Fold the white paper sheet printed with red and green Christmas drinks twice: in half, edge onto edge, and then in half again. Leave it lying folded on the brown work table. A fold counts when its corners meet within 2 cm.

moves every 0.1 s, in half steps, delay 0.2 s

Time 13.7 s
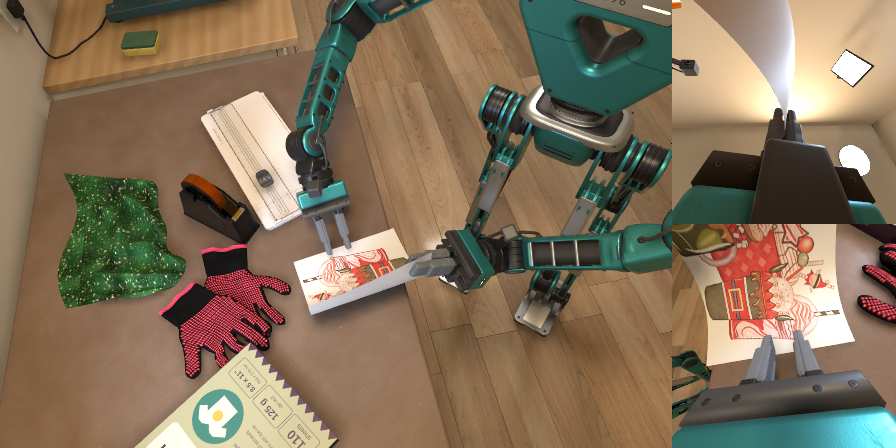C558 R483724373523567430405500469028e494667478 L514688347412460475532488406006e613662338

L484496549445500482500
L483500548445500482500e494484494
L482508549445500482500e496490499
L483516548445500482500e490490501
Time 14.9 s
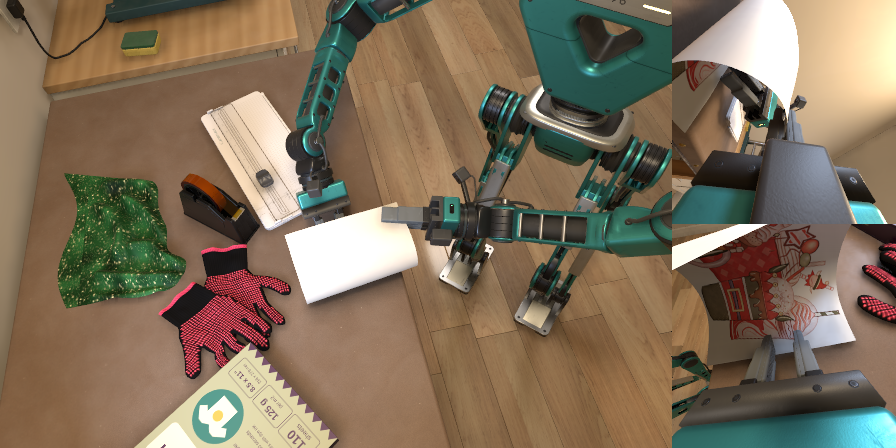C558 R483724373523568430405500469028e494667478 L504700377401495509504401491006e607657339

L499568499442500504500e496540533
L500568500448500504500e501544535
L500556500467500501500e503540531
L501540499489500500500
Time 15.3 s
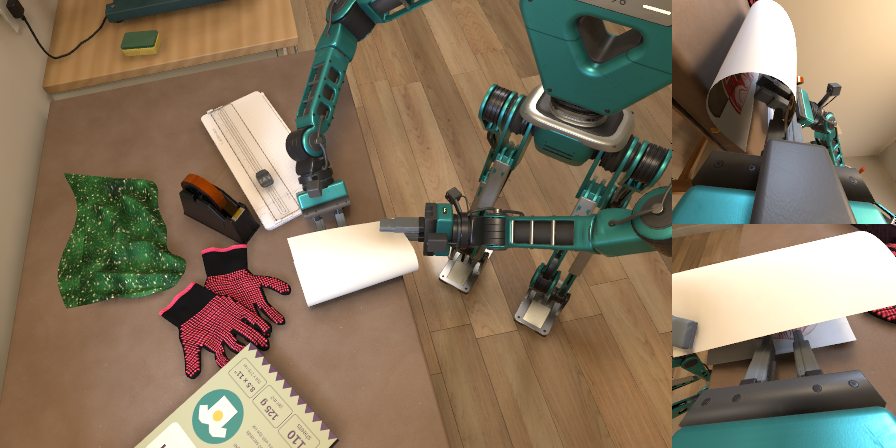C558 R483724373523568430405500469028e494667478 L503714378400499509504406533006e606664345

L501520499
L500506500
hold
hold
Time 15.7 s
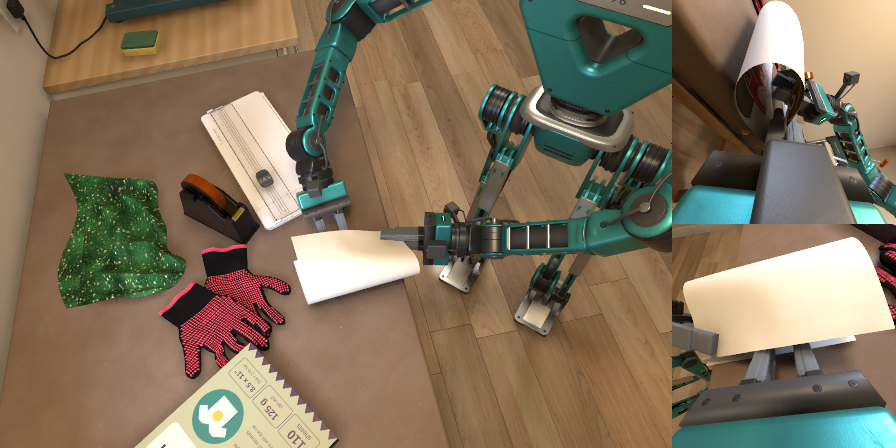C558 R483724373523568430405500469028e494667478 L503721378400500509504410542006e606670350

hold
hold
hold
hold
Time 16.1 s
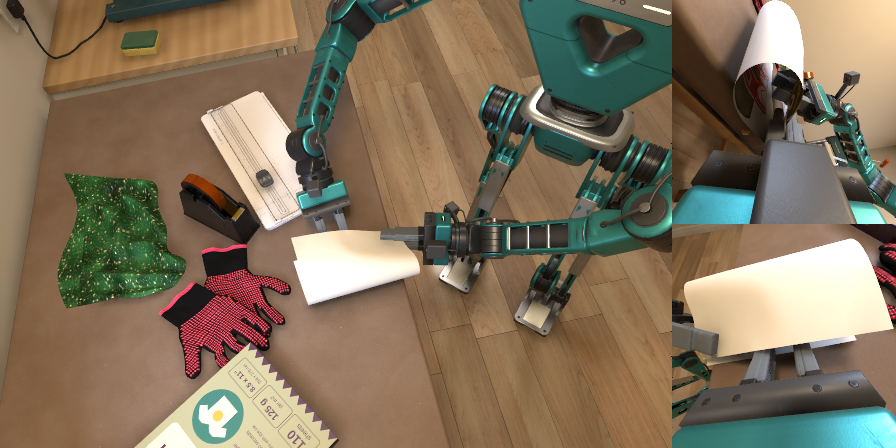C558 R483724373523568430405500469028e494667478 L503721378400500509504410542006e606670350

hold
hold
hold
hold
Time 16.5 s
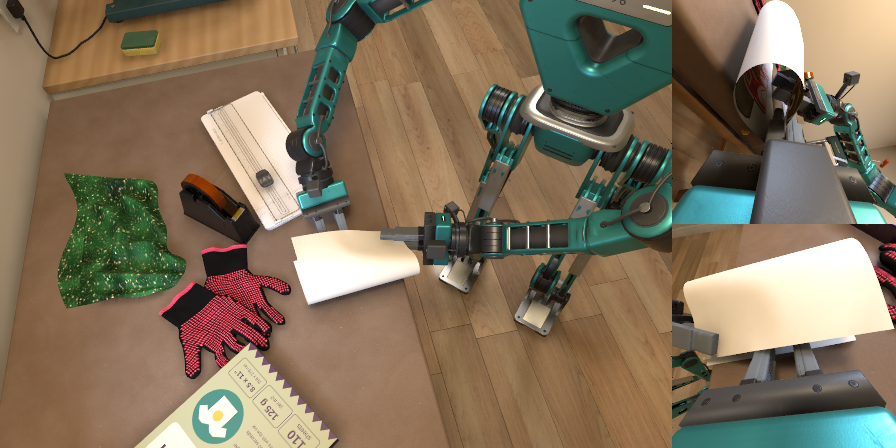C558 R483724373523568430405500469028e494667478 L503721378400500509504410542006e606670350

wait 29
R499500501503498500500
R494492506
R484476530
R480464554501498501540
R487462544513498504540
R494464520527500507540
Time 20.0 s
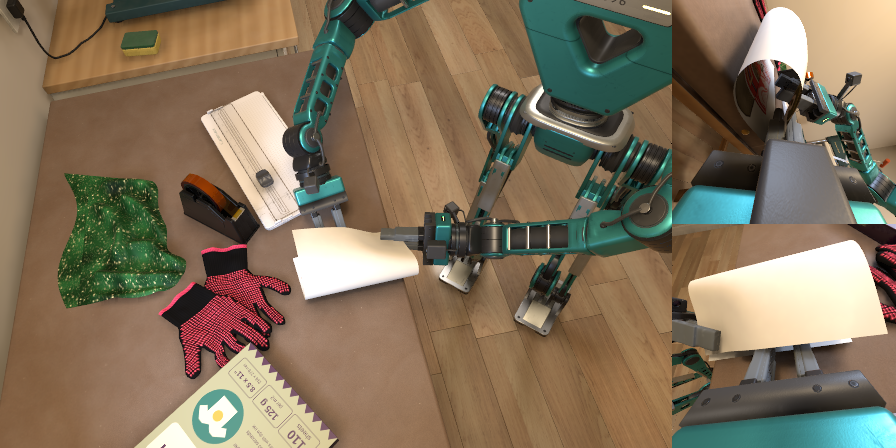C558 R481721376523568431405500468028e493664481 L503721378400500509504409542006e606670350

R496464510533500510540
R497464506533500510540
R497464483537500511540
R499464456541500513536
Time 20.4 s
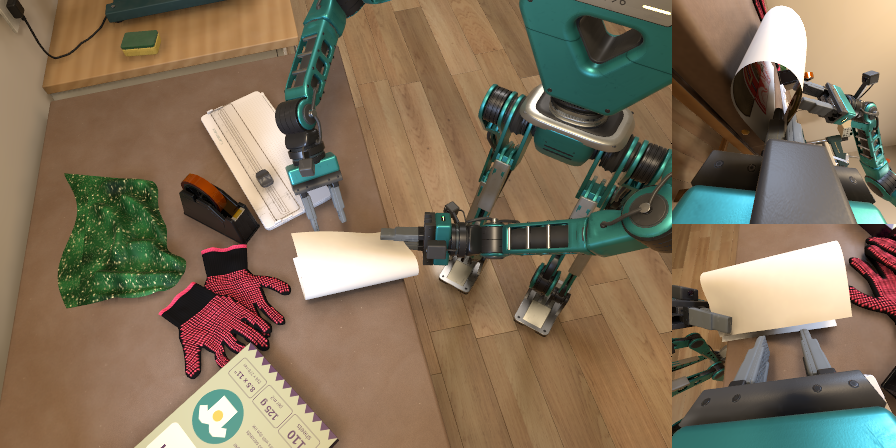C558 R479713382520580443405500468050e489655483 L503721378400500509504409542006e606670350

R499464445542500514500
R503464443542500514500
R513482431537500511500
R524504417530500510500
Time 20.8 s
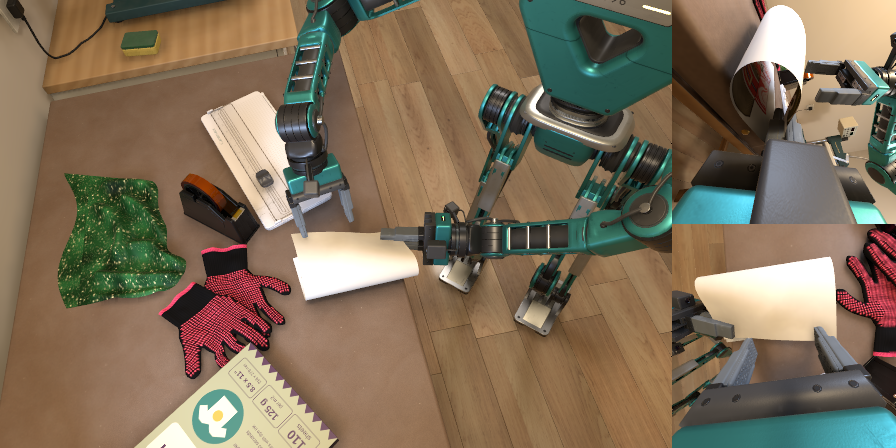C558 R478705375511595469405500468086e486656465 L503721378400500509504410542006e606670350

R528516409525500508500
R528522412523500508500
R523554435514500506500
R516590459
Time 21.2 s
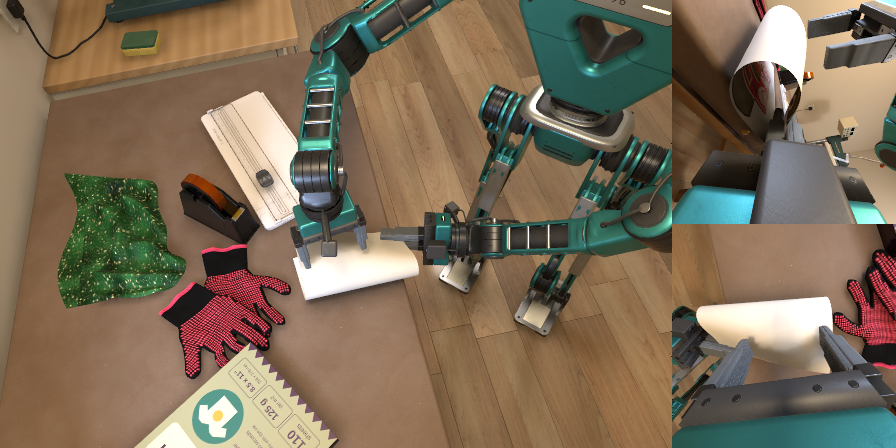C558 R483704358503600494405501468094e490655434 L503721378400500509504410542006e606670350

R510596470
R510580473
R507558484
R501540496
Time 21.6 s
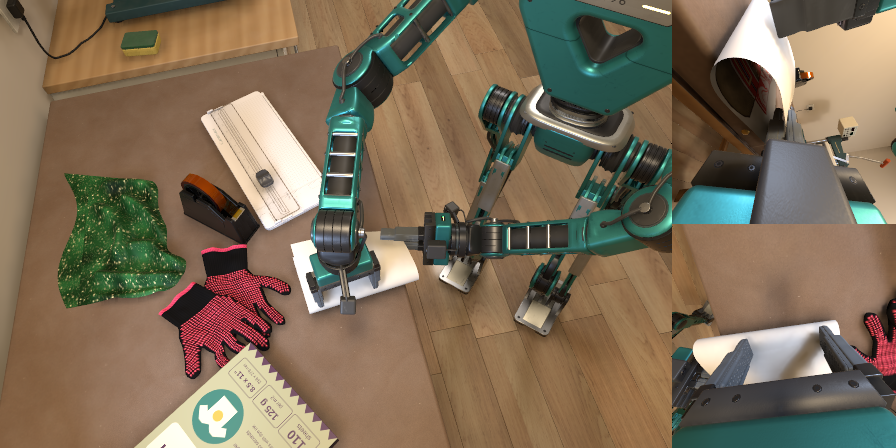C558 R487719346500600501405501469094e500657418 L503721378400500509504410542006e606670350

hold
R501506501
R503484503
R513462507
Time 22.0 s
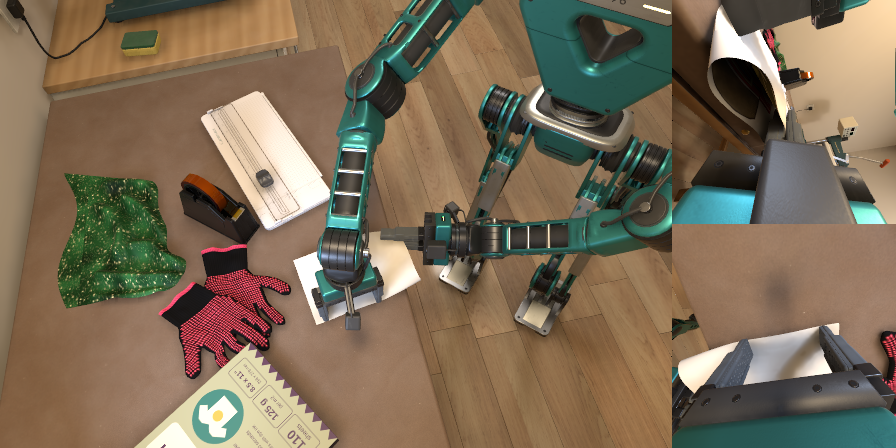C558 R488726344500600500405500469094e504659415 L503721378400500509504409542006e606670350

R538466516
R559488525
R548516517
R523534503
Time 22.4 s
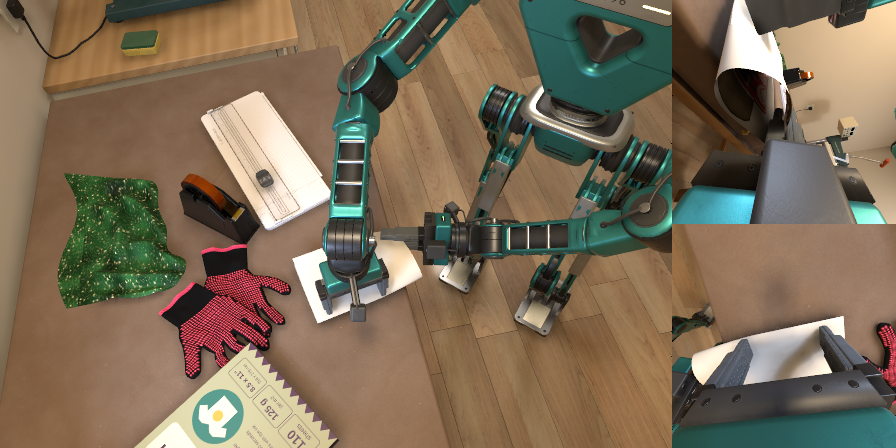C558 R492720346500600499405500468094e500659419 L503721378400500509504409542006e606670350

R508536497
R503528500
R500516500
hold
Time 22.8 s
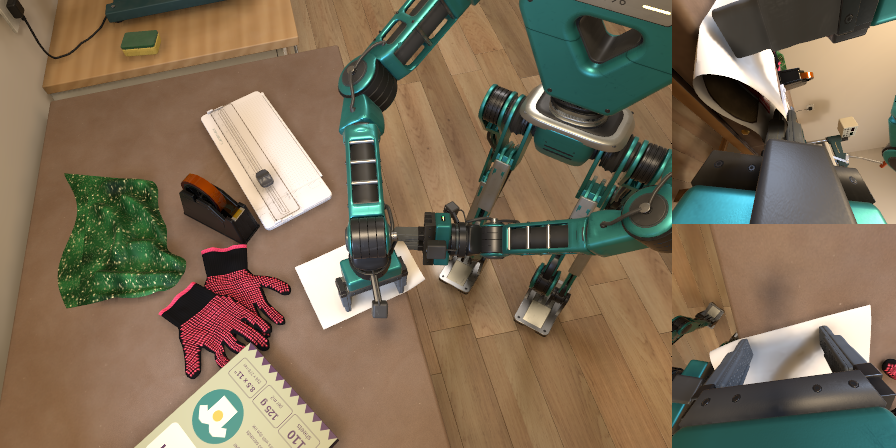C558 R499725348500600500405500468094e501662421 L503721378400500509504409542006e606670350

hold
L500500503500500500513
L500496506
L500492506
L503492503
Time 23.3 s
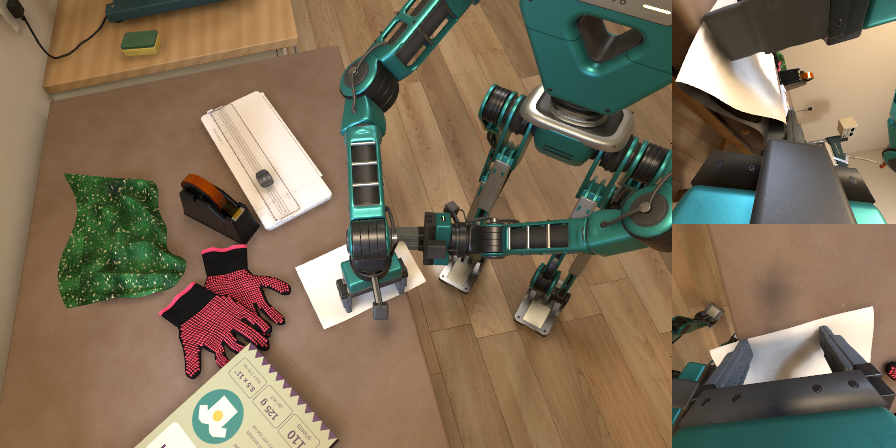C558 R499726348500600500405500468094e501663421 L503721378400500509504409542006e606670350

L521496499
L541496496
L558498493
L565492492
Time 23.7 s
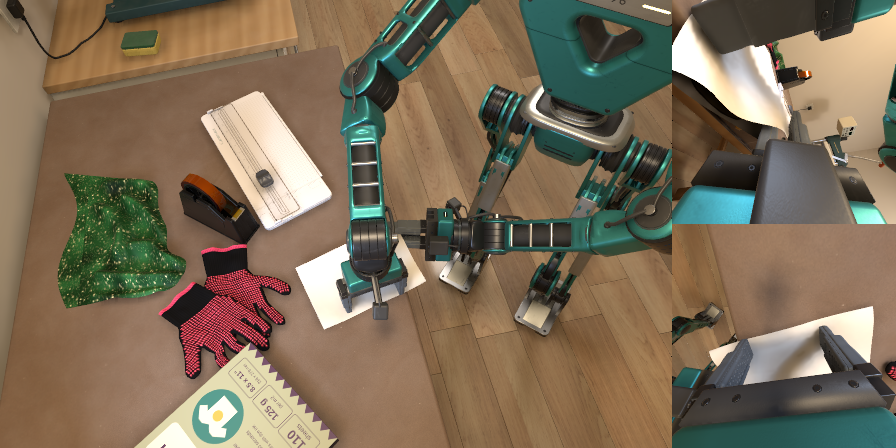C558 R499726348500600500405500469094e501663421 L505719379400500509504409542019e608670348

L548460494
R499510501500502500500 L523434497503500500500e521460459
R496510501500524500500e507510501 L504450499516500499500
R493510501500550500500e508514503 L500484500531502497500
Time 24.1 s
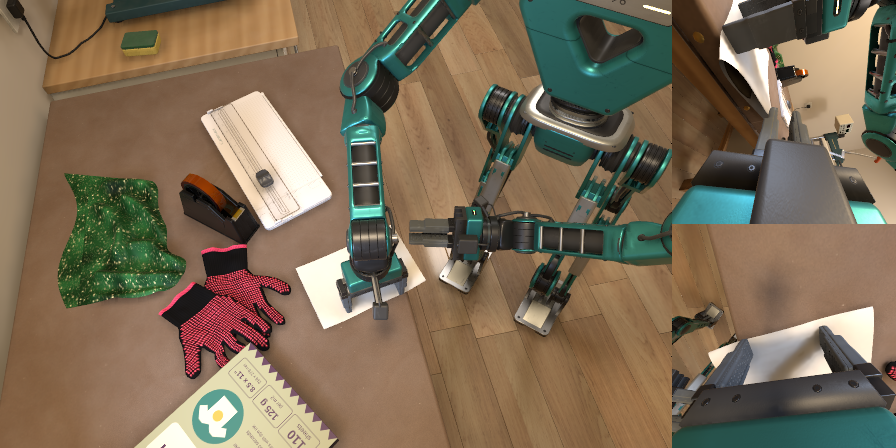C558 R499726348500600500405500469094e501663421 L518715378400500509504409542019e617667340

R492510503500560500500 L499500499537500497500
R492510506501562499500 L499500499537500497500
R492510508501562499500 L499500499537500497500
R492510508500562500500 L499500499538498499500
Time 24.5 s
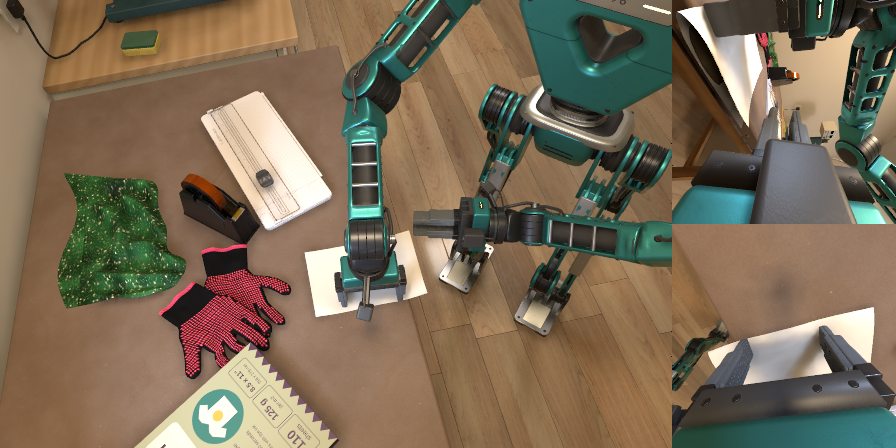C558 R497726348500600499400500498094e502664422 L519709378400500509502403524019e619664337

R492510508501564499500 L503500492542492506500
R490510507501564499500 L507498482547484513500
R493510507501562499500 L508496477548478517500
R492508508501562499500 L510496479548476517500
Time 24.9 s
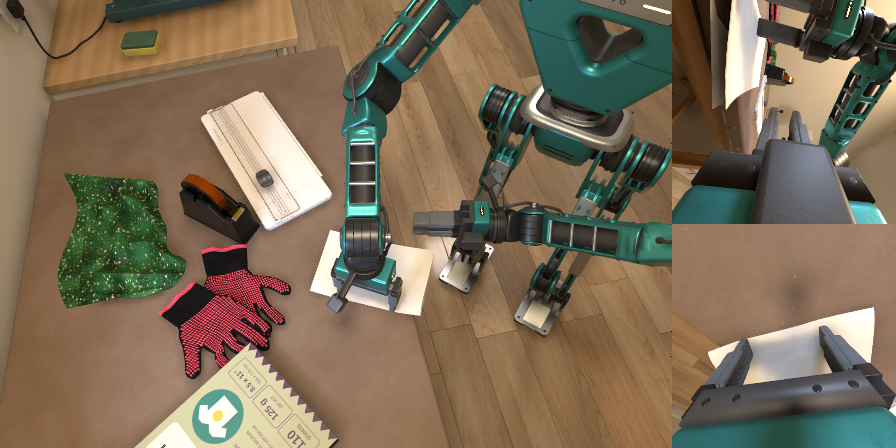C558 R496726349500600499410500543094e503665422 L519709377400497506503400493019e622667338

R493508507501562499500 L510498479548478517500
R493508507500562500500 L510498476549478518500e506530528
R493508507500562500500 L510498476548478517500
R492508506500558500500 L510500479548478517500
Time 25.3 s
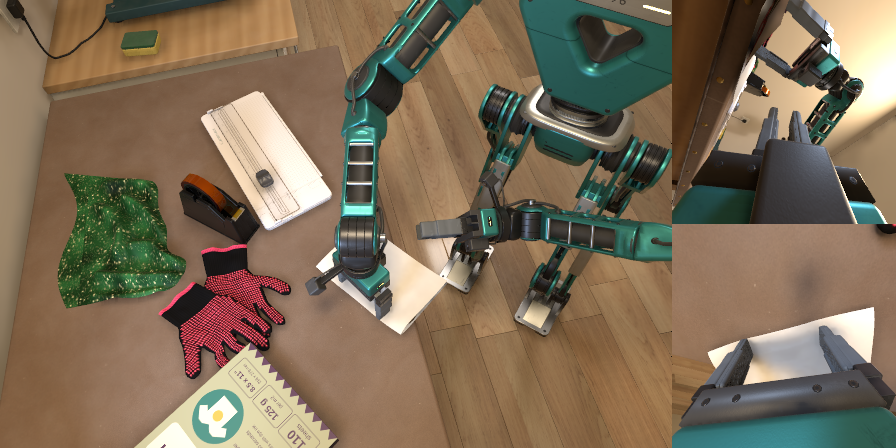C558 R494726349500600500439500579094e503666423 L521708372402485486520411459019e625676344

R496508504500538500500 L510500479548478517500
R500504503e506510500 L511502477548476517500
R503486497 L511504477549476516500
R504468487500498497500 L513502479548478517500
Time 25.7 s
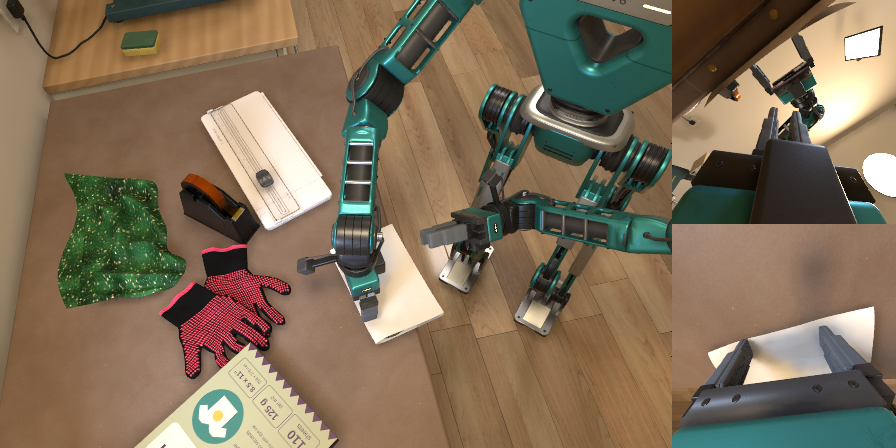C558 R492726350499600499473500596094e504667423 L524707367409482463540436435019e627682350

R503468463499490499500 L513502479548478517500
R503486446500482500500 L513504479549478518500
R500510458501486501500 L513504479548478517500e501512521
R496526482 L513506482547480518540
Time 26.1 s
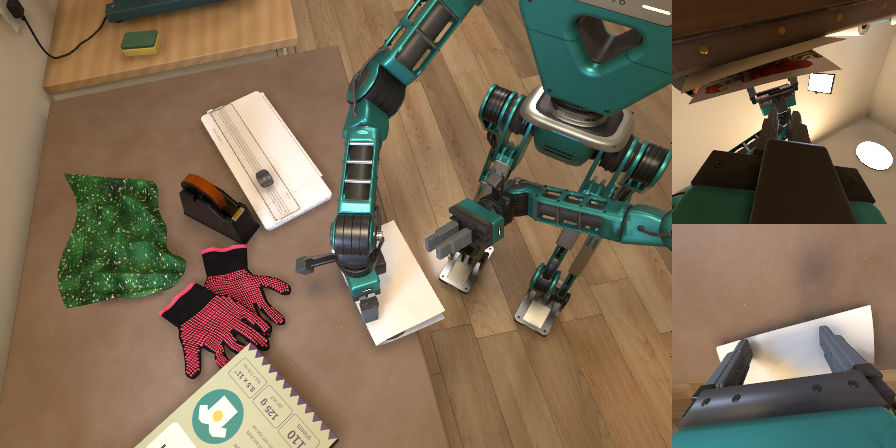C558 R493721346500600499471501596094e505666420 L527708362419488442559469425019e628688357

R496530496 L508510486544488524540
R497528500 L503514489540496531540
R500518500 L503516489535500535540
R500504503500500500500 L503514489535500535538
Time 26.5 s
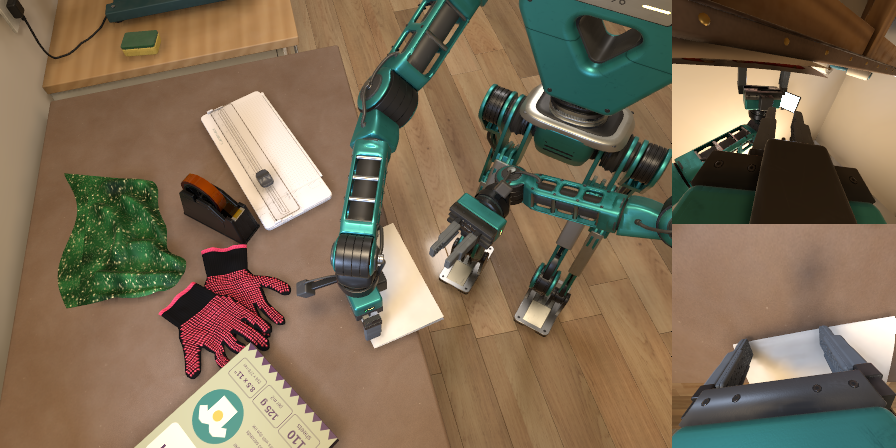C558 R493725341500600500465500594094e509662412 L529710358429500429570507429029e629690361

R501474504 L503516489535500535500
R501442510500496500490 L501516490535500535500
R497448517496470501490 L503514492535500535500
R494478525496444501460 L504514490537500534500e504502501
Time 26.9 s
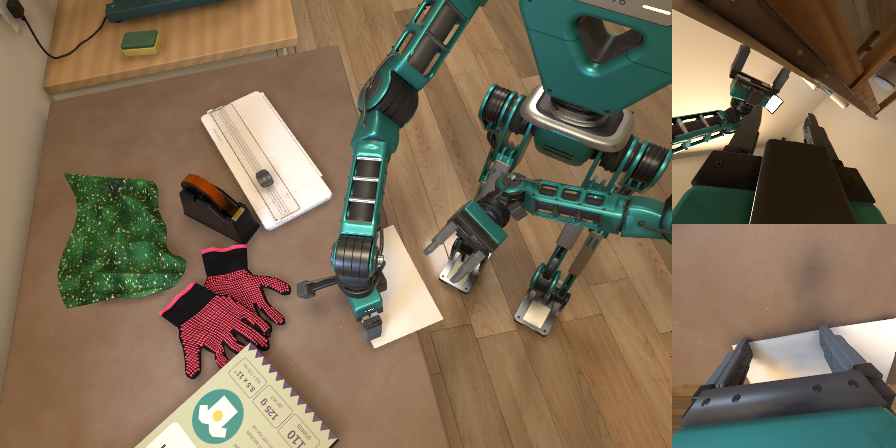C558 R493724341500600500464500593094e509663413 L530713356429500429563545437065e632692363

R496492530496434501460 L503516489537500534500
R497492528494434503460 L503514489535500535500
R497492528494434503460 L503514492535500535500
R497494528493432501460 L503516489535500535500
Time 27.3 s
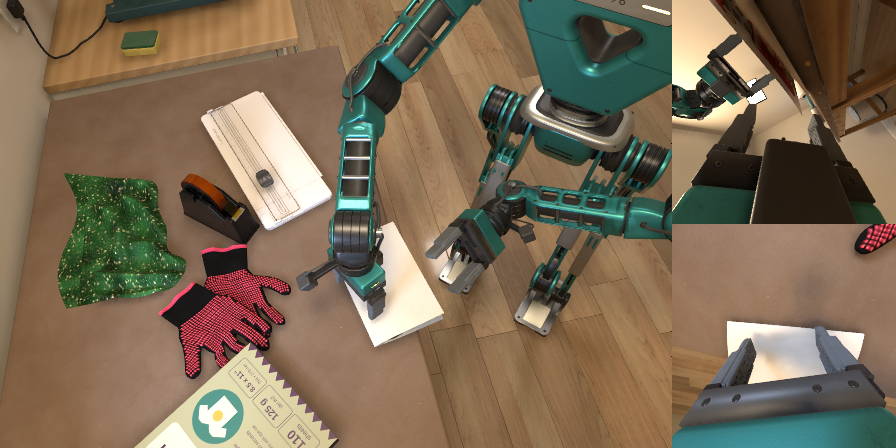C558 R492717346499600496434502575084e502663421 L530716353429500429546576454076e633693364

R496494527493432501460e480502540 L503516489535500535500
R497494528496434501462 L504516490537500534500
R499492527496434501500 L503514492537500534500
R497492528494432503500 L501514490533500533500
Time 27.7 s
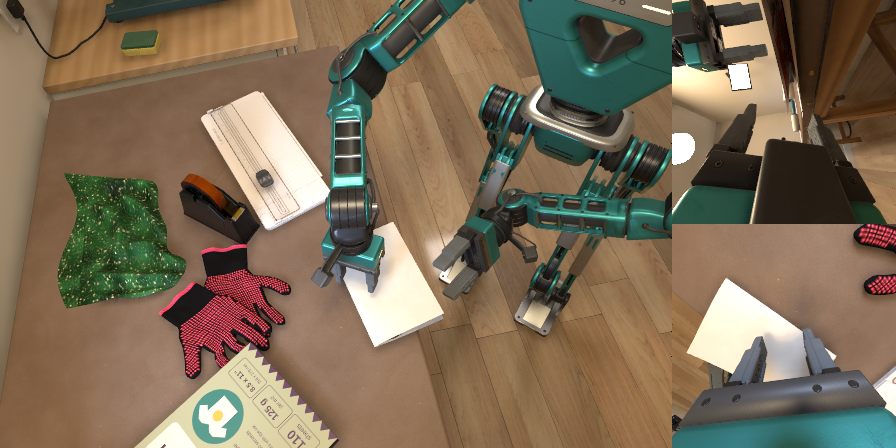C558 R491715352500600491405503532048e496663431 L531720351429500429522595477076e634694366

R497494528494432503500 L496514490520500520500
R497496528490438501500 L492512489
R493502533470462493500 L487510487501500501500
R489510537451488482500 L489510489
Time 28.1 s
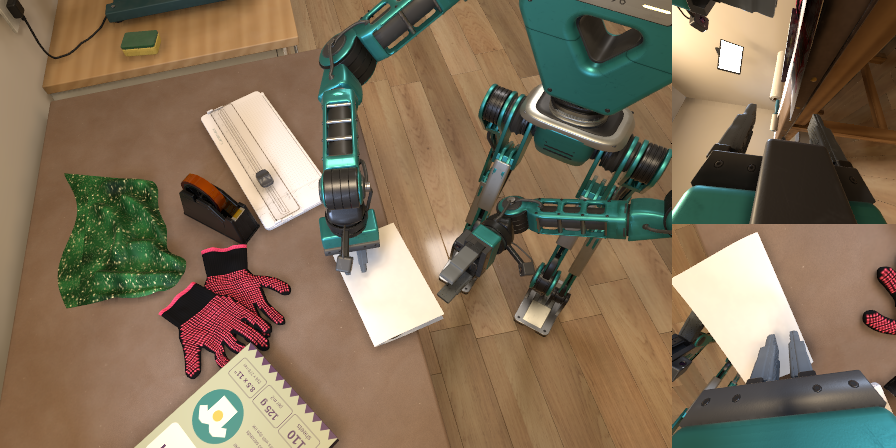C558 R491713359503599488402501481019e492661439 L531723349429500429500600499076e635694367

R489512540441498477500 L492506494
R487508538441500477500
R486506540441500477500
R484504538445502479500
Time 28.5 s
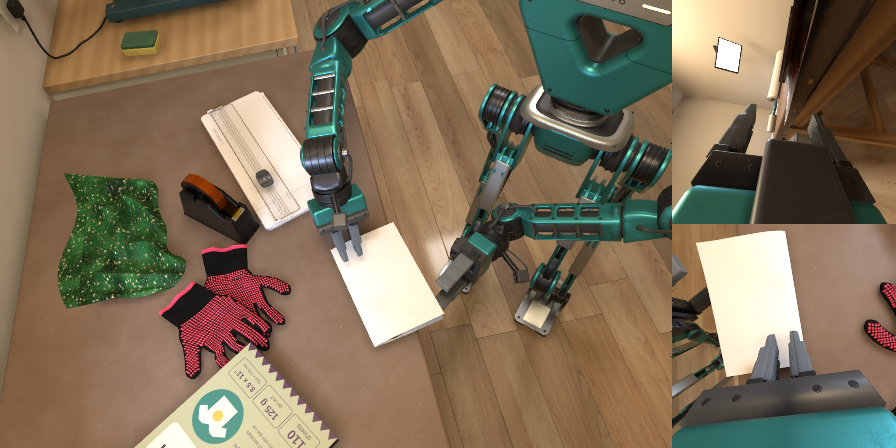C558 R489715366517589458407501463019e489663463 L529725347429500429500600500076e632694367

R487502524466502489500
R496502507 L501500499
R501502499499500499500
hold
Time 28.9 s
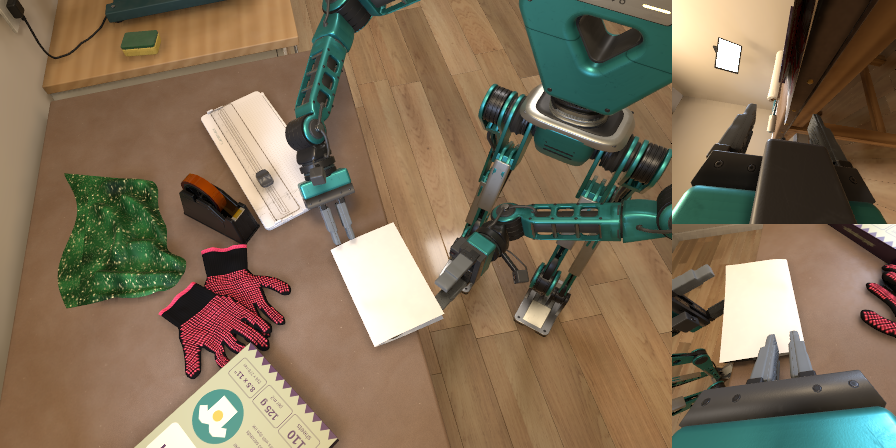C558 R486716374528565429407500464019e493664481 L529725347429500429500600500076e632694367

hold
R500520492 L476502473500498500481
R500538486500498500500 L453504450500498500460
R500542489 L456508456500498500460
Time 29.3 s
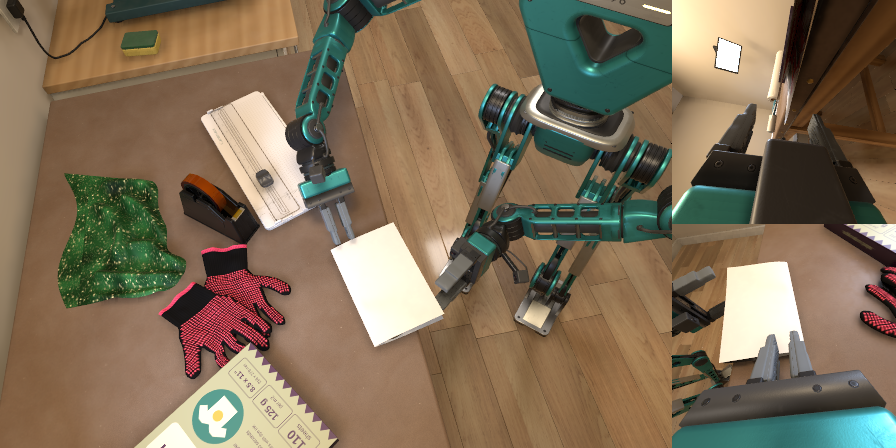C558 R486716374528564428407500464019e493664481 L529725346429500429500600500076e632694367

R500532497 L473512473500500500460
R501518501 L487506487501500499460
L496502496501500499460
L499502501500500500460
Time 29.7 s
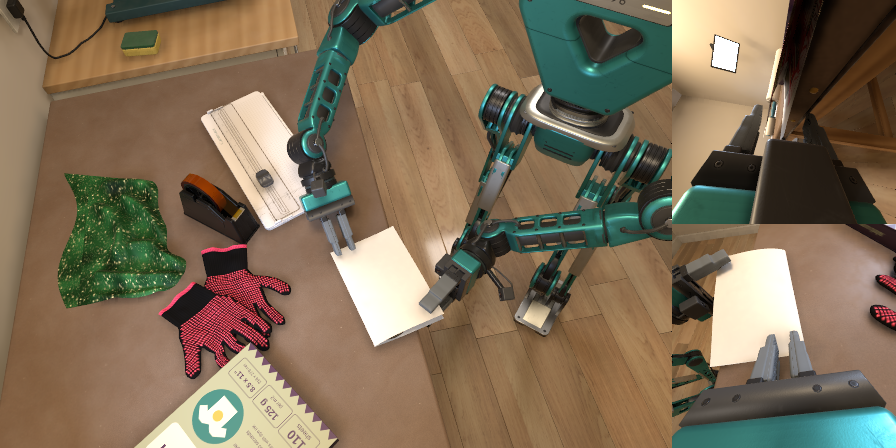C558 R486724372529564428407500463019e496669477 L520726338430499429500600500055e623691367

L500502500500500500463
hold
hold
hold
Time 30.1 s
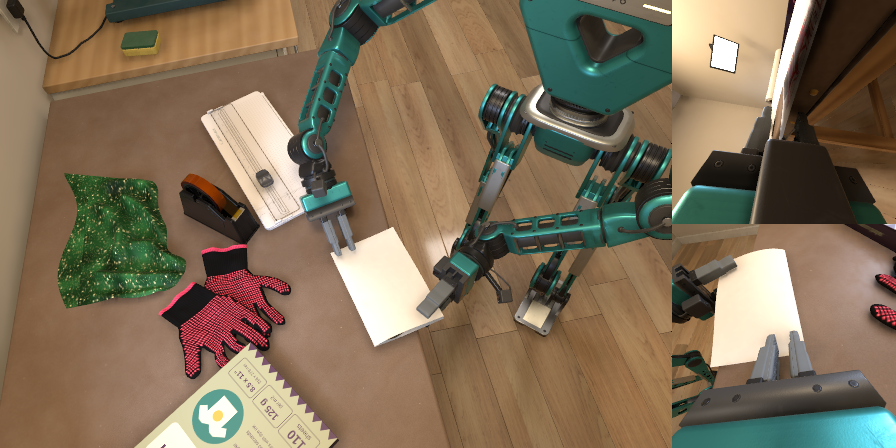C558 R486724372529563428407500463019e496669477 L520727337430500428500600500030e622691367

hold
hold
L500500500496500499500
L499492501477500492500
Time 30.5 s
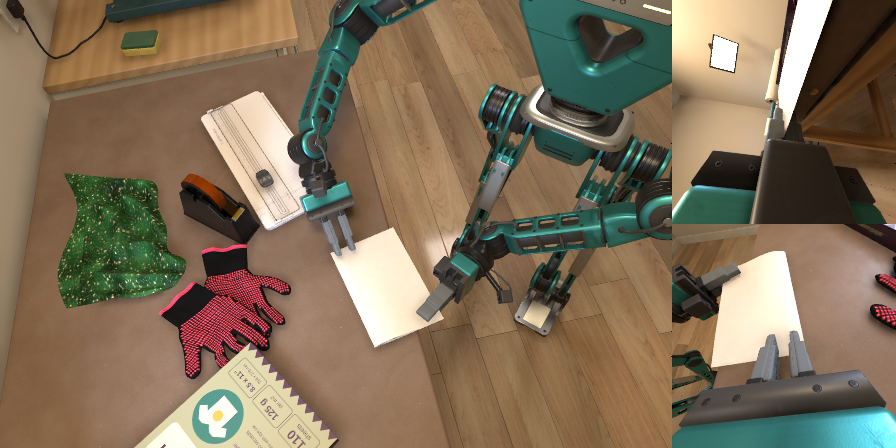C558 R486724372529563428407500463019e496669477 L520727337430500428500600500006e622691367

L499484501458500483500
L497482503448500479500
L497484506445500479500
L496484507446500480500
